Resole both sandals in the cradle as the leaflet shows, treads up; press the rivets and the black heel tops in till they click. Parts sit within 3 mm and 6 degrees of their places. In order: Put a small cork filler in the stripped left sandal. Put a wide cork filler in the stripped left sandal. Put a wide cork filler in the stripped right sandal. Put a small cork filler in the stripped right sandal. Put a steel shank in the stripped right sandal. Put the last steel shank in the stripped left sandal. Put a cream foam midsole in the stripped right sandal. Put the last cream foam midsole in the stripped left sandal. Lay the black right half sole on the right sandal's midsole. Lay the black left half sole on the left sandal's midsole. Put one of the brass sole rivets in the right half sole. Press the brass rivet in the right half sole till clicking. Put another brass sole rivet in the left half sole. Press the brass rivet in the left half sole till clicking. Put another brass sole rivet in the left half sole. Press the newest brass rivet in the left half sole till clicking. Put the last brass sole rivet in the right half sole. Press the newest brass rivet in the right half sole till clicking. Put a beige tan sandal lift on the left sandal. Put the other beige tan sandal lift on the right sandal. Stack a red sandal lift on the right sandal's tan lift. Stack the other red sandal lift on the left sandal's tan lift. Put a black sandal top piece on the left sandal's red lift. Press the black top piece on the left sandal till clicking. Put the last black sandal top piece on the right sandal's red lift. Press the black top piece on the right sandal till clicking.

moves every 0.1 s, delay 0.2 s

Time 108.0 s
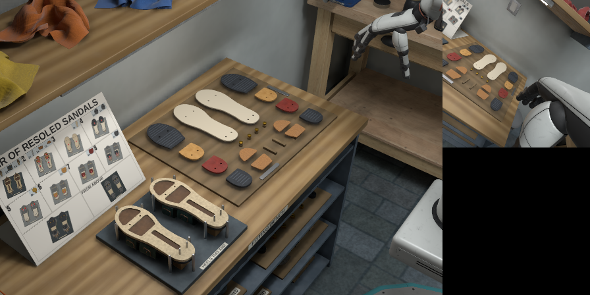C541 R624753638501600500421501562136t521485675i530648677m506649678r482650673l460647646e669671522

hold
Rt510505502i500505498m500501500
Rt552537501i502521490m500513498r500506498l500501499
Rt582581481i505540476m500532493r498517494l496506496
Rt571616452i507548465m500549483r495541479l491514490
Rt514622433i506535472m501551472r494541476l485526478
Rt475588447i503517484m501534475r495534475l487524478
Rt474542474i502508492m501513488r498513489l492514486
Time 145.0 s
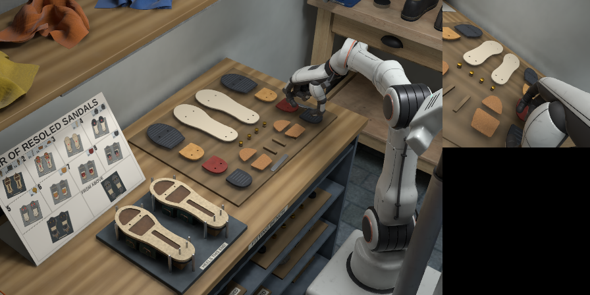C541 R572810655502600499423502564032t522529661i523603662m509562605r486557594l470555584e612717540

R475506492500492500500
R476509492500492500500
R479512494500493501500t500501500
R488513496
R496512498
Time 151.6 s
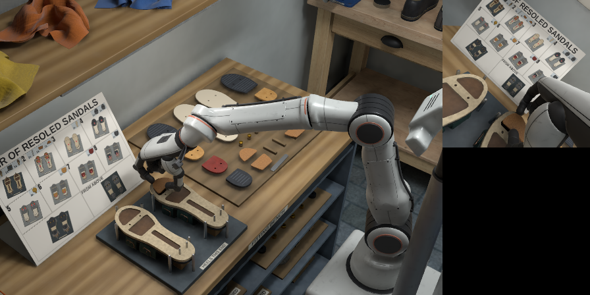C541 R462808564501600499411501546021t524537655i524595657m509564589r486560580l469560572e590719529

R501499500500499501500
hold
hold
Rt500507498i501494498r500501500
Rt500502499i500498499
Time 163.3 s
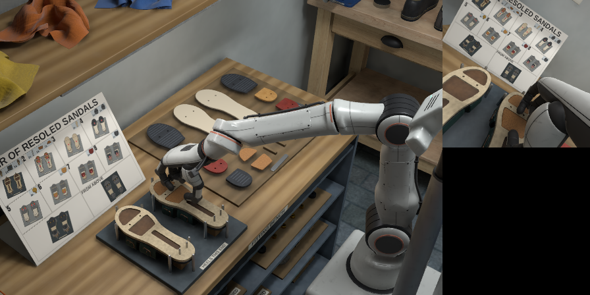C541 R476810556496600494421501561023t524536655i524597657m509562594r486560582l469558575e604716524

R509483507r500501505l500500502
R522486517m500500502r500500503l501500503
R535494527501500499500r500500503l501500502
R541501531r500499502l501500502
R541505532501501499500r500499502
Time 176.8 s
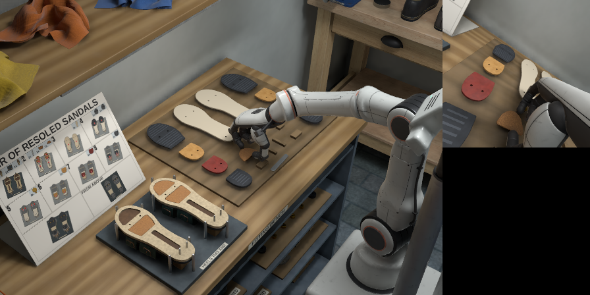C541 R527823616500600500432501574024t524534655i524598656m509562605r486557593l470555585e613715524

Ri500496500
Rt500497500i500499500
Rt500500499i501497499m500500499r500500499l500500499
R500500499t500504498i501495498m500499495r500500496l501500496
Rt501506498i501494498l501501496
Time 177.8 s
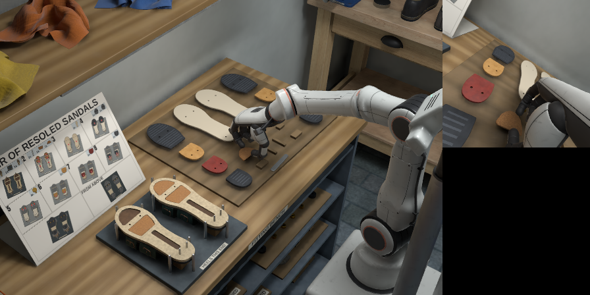C541 R527820616500600500432501574017t524538655i524592657m509562598r486557587l470556579e613715524

R464485466
R463487464500499499500m500500496r499501496l500501497
R462488464
R462488464m500501497r500502498l500501498
R463488464
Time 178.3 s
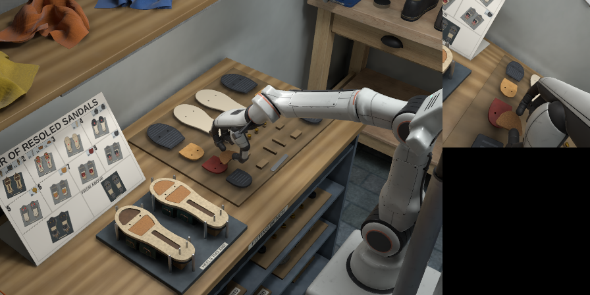C541 R509812600502600501432501573017t524538655i524592657m509562592r486558582l469558574e615715522

R463488465499499501500m500502498r500502499l500501499
R462490464
R462491464
R463494464
R462495463499499501500
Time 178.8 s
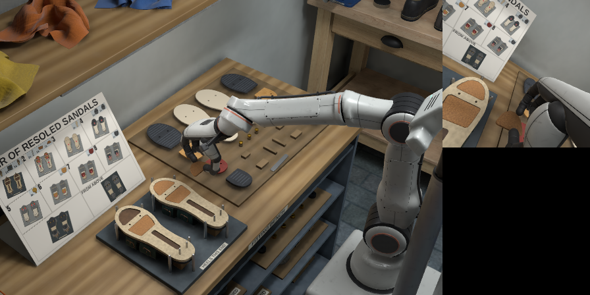C541 R488806580502600501432501573018t524538655i524592657m509564589r486560580l469559572e608716525

R462497464
R462498464
R462500464499499501500
R462500464
R462500464
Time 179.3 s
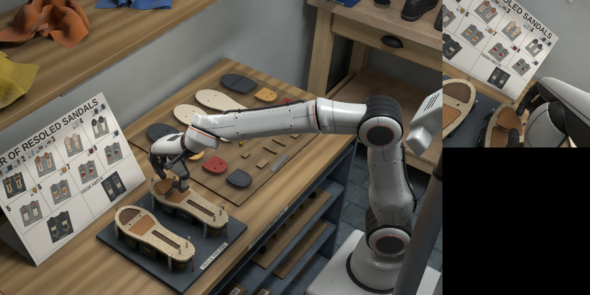C541 R466804561501600500431501573018t524538655i524592657m509564589r486560580l469559572e593718526

R463499464
R468501469
R474503475
R484507484
R493508493
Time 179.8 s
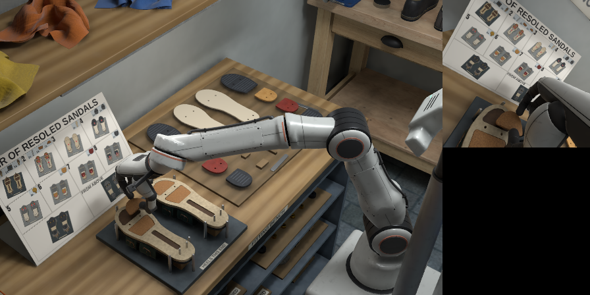C541 R446805542501600500431501572018t524538655i524592657m509564589r486560580l469559572e575725522

R499504498
R501500500
hold
hold
hold
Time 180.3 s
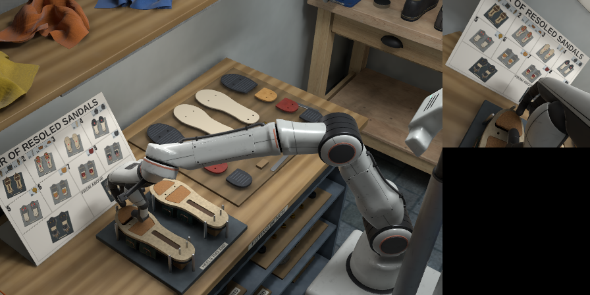C541 R442807539501600500431501572018t524538655i524592657m509564589r486560580l469559572e570727521

hold
hold
R503498501
hold
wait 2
R501503501499498500500
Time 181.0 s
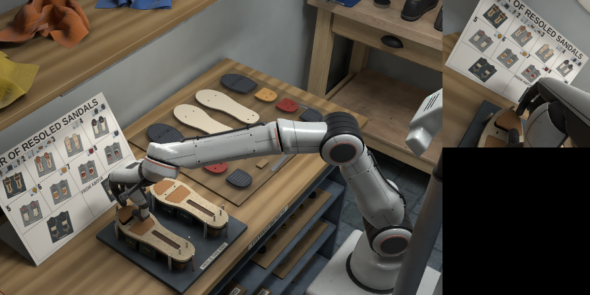C541 R443807539500600500431500572018t524538655i524592657m509564589r486560580l469559572e571727521

R501507502499497501500
hold
hold
R501499500
hold
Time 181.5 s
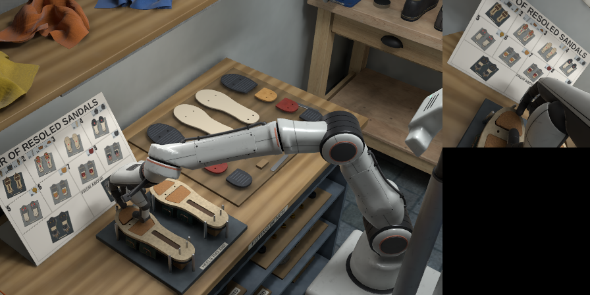C541 R443809539500600499429501570018t524538655i524592657m509564589r486560580l469559572e571727522

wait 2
Rt501504499i501496499
Rt500499500i500499500
Ri500501500
Rt500498500i500502500
Rt500497500i500504500m500500501r500500501l500500501
Ri499505500m500499504r500499502l500499502
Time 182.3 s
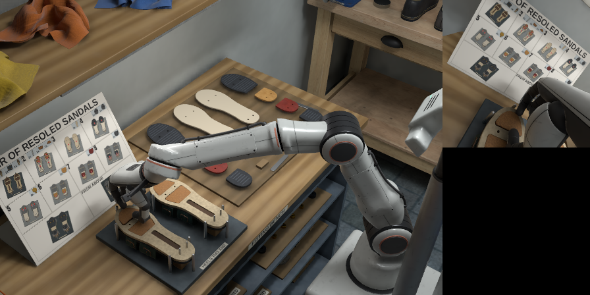C541 R443809539500600499429501570019t524538655i524592657m509564589r486560580l469559572e571727522

hold
Rr500499502l501499502
hold
Ri500501500r500500501
R502495500
R502487500
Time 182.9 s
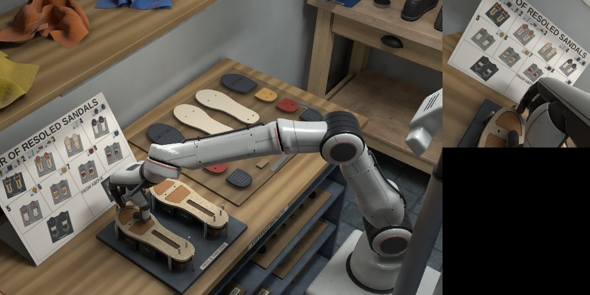C541 R443809539500600499429501570024t524535655i524597657m509563593r486559583l469558575e571727522

R505481503t500501500m500499504r500499503l500499502
R512481507m500499508
R516485510i500499500m500500509l501497505
R515490509m499500508r500500503l501498505
R510496506l501498504
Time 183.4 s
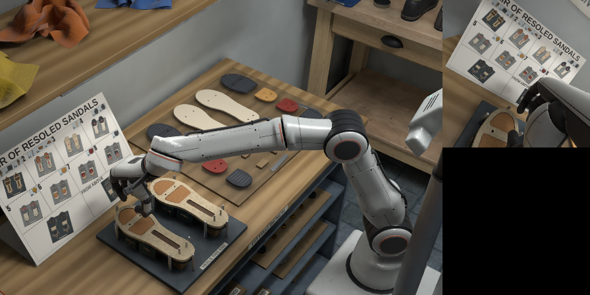C541 R445803541500600499429501570023t524535655i524598657m509562597r486558585l469557577e574725522

Rm500500503r500500503l501500503
Rr499500503l501500503
Rm500500501
Rr500500503
R505495502t501506500i501494500r500499503
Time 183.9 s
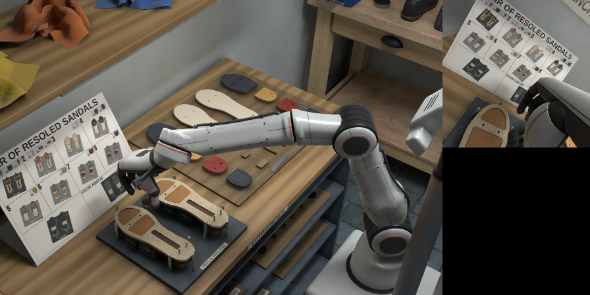C541 R449801543500600499429501570023t524535655i524597657m509562605r486558590l470555583e578723523

R510488506t500511500i501490500
R521487513500499500500t500502499i500498499m500500499r500499501l500501500
R535494522t500498500i500499500m500500501r500500501
R545499528500498500500t500499500i500497500m500500501
R548501530t500502500
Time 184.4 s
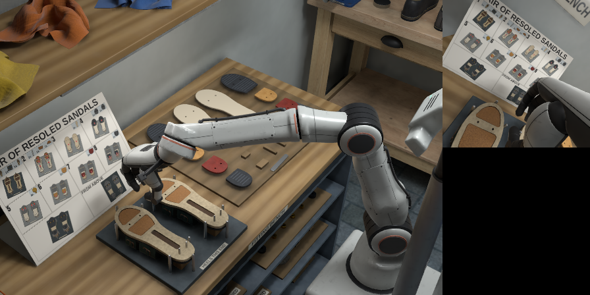C541 R453798546500600499428501570012t524543655i525590657m509562605r486557593l470555584e583721523

R547502530500499500500t500505500
R547503530500498499500t500501499i500499499
R546504529t501503499i501497499m500500498r500500498l501500499
R547506529500498499500t500501500i500499500m500501500r500499500l501500500
R547508530t500499500i500499500r500499500
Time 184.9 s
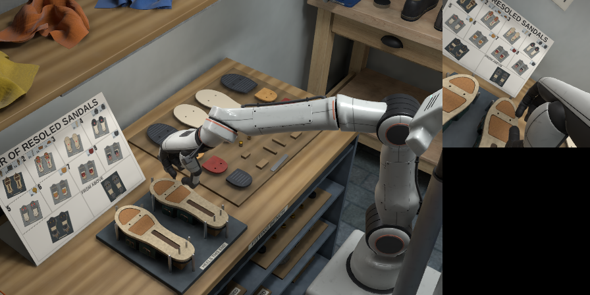C541 R478799562499600499426500567010t524543655i525588657m509561606r486557594l470556584e606716524

R546508530501499499500t500503499i500497499m500500499r500500499l500500499
R546509529501498499500t500501500i500499500m500500501r500501500l500500501
R546509529t500503500i500497499m500500499r500501499l500500499
R545509529500499499500t500501501i500501501m500500501r500500501l500500501
R546510530501498499500
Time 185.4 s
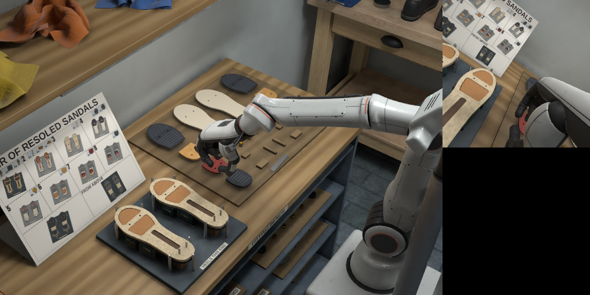C541 R504804578499600499423500564007t525546654i525586656m509562604r486557593l470556584e623716518

R547510530501498499500
R547510529501498499500
R546510530
R546511530501498498500
R543511528
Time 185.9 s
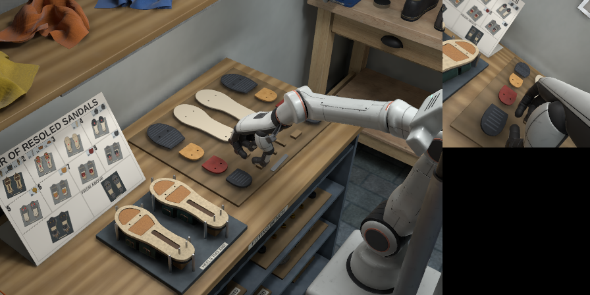C541 R529810593499600499421500562006t525546655i525587657m509561605r486557594l469556584e629718508

R538513524
R528515518
R515516510
R505512503
R501505501500499499500
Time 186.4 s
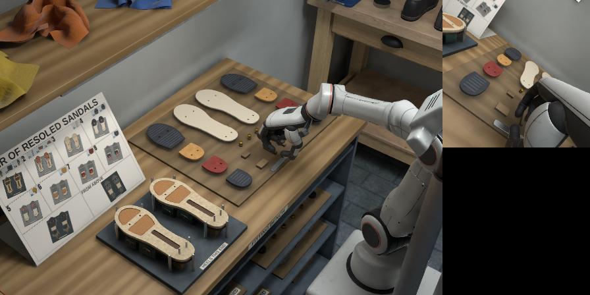C541 R551816606500600499420500560006t525546655i525587657m509561605r486557594l470556584e623717505

hold
hold
hold
hold
hold
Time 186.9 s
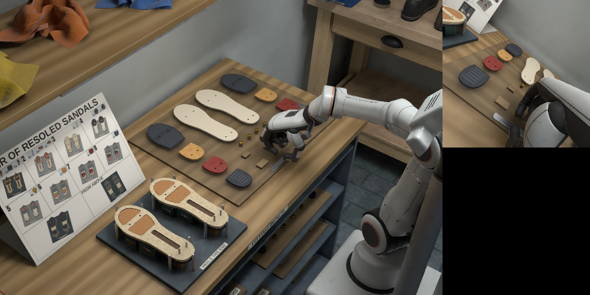C541 R552820607501600499420501560006t525546655i525587657m509561605r486557594l470556584e622717507

R499500499
hold
hold
hold
R500508500
R500515501
